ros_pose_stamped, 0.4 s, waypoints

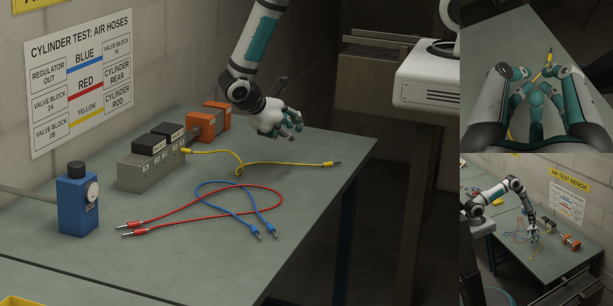R 487 -161 108, -40 -64 -66, -21 77 -61, 26, tips 0 -28 146, 27 -9 147, 8 11 147, 12 -17 93, -13 -4 147. Base. Camera -55 1714 826, 33 -87 -37, -93 -37 3
pose: {position: {x: 0.4874, y: -0.1612, z: 0.1082}, orientation: {x: 0.030, y: -0.911, z: 0.341, w: 0.230}}
gripper: {position: 0.0259}
thumb: {thumb_x: 0.0000, thumb_y: -0.0280, thumb_z: 0.1462}
index: {index_x: 0.0271, index_y: -0.0089, index_z: 0.1469}
middle: {middle_x: 0.0082, middle_y: 0.0113, middle_z: 0.1470}
ring: {ring_x: 0.0122, ring_y: -0.0170, ring_z: 0.0933}
little: {little_x: -0.0130, little_y: -0.0044, little_z: 0.1468}
base: {forward: 0.0000, left: 0.0000, turn_left: 0.000}

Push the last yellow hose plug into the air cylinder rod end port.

pose: {position: {x: 0.4188, y: -0.2048, z: 0.0482}, orientation: {x: -0.079, y: -0.907, z: 0.311, w: 0.274}}
gripper: {position: 0.0266}
thumb: {thumb_x: 0.0000, thumb_y: -0.0281, thumb_z: 0.1463}
index: {index_x: 0.0273, index_y: -0.0088, index_z: 0.1468}
middle: {middle_x: 0.0080, middle_y: 0.0114, middle_z: 0.1470}
ring: {ring_x: 0.0122, ring_y: -0.0169, ring_z: 0.0932}
little: {little_x: -0.0130, little_y: -0.0043, little_z: 0.1469}
